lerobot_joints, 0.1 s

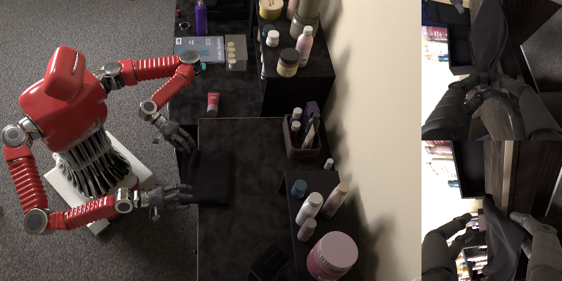R joints 93 25 -68 90 -129 24 21, 766 78 29, 62 77 -16, -10 -12 -99, 67, tips 18 -43 147, 18 41 147, -18 41 147, -18 -42 147. L joints 116 58 -89 140 -152 90 -92, 616 235 37, 92 12 -38, -38 -5 -92, 1, tips 19 7 147, 18 -11 148, -18 -5 147, -18 4 147. Torso joints 135. Camera 1248 -284 1300, -39 40 -83, 72 70 0
{"right_j1.pos": 92.6, "right_j2.pos": 24.7, "right_j3.pos": -67.8, "right_j4.pos": 89.8, "right_j5.pos": -128.9, "right_j6.pos": 24.1, "right_j7.pos": 21.2, "right_grip.pos": 53, "right_thumb_x.pos": 18.4, "right_thumb_y.pos": -42.7, "right_thumb_z.pos": 146.7, "right_index_x.pos": 18.4, "right_index_y.pos": 40.7, "right_index_z.pos": 146.9, "right_middle_x.pos": -18.4, "right_middle_y.pos": 41.0, "right_middle_z.pos": 146.9, "right_ring_x.pos": -18.4, "right_ring_y.pos": -42.2, "right_ring_z.pos": 147.1, "left_j1.pos": 116.5, "left_j2.pos": 58.1, "left_j3.pos": -88.9, "left_j4.pos": 140.3, "left_j5.pos": -151.6, "left_j6.pos": 90.4, "left_j7.pos": -91.6, "left_grip.pos": 1, "left_thumb_x.pos": 19.0, "left_thumb_y.pos": 6.6, "left_thumb_z.pos": 147.3, "left_index_x.pos": 18.4, "left_index_y.pos": -10.9, "left_index_z.pos": 147.6, "left_middle_x.pos": -18.4, "left_middle_y.pos": -4.9, "left_middle_z.pos": 146.6, "left_ring_x.pos": -18.4, "left_ring_y.pos": 4.5, "left_ring_z.pos": 146.8, "t1.pos": 134.6}

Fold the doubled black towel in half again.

{"right_j1.pos": 93.6, "right_j2.pos": 25.4, "right_j3.pos": -68.2, "right_j4.pos": 90.6, "right_j5.pos": -127.5, "right_j6.pos": 25.6, "right_j7.pos": 21.2, "right_grip.pos": 45, "right_thumb_x.pos": 18.4, "right_thumb_y.pos": -36.7, "right_thumb_z.pos": 146.7, "right_index_x.pos": 18.4, "right_index_y.pos": 35.7, "right_index_z.pos": 146.9, "right_middle_x.pos": -18.4, "right_middle_y.pos": 36.0, "right_middle_z.pos": 146.9, "right_ring_x.pos": -18.4, "right_ring_y.pos": -37.2, "right_ring_z.pos": 147.1, "left_j1.pos": 116.5, "left_j2.pos": 58.1, "left_j3.pos": -88.9, "left_j4.pos": 140.4, "left_j5.pos": -151.6, "left_j6.pos": 90.4, "left_j7.pos": -91.6, "left_grip.pos": 0, "left_thumb_x.pos": 17.9, "left_thumb_y.pos": -20.2, "left_thumb_z.pos": 130.6, "left_index_x.pos": 18.4, "left_index_y.pos": 28.6, "left_index_z.pos": 122.9, "left_middle_x.pos": -18.4, "left_middle_y.pos": 29.6, "left_middle_z.pos": 123.1, "left_ring_x.pos": -18.4, "left_ring_y.pos": -30.0, "left_ring_z.pos": 122.3, "t1.pos": 134.6}
